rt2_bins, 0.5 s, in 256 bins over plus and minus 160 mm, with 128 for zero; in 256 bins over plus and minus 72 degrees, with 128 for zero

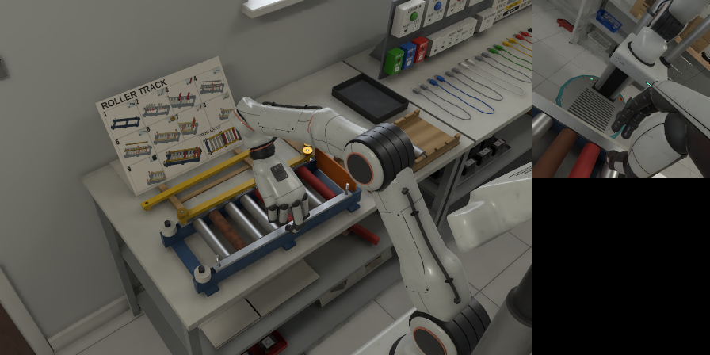R 550 9 107, 1 0 -100, -100 1 -1, 31, tips 21 40 177, 34 93 178, 9 93 178, -14 57 94, -31 56 85. Base. Camera -125 565 1106, 58 -42 -70, -59 -81 0

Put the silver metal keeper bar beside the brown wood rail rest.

0 127 126 101 128 129 128 196 128 128 128 128 128 128 128 128 128 128 128 128 128 128 128 128 128 128
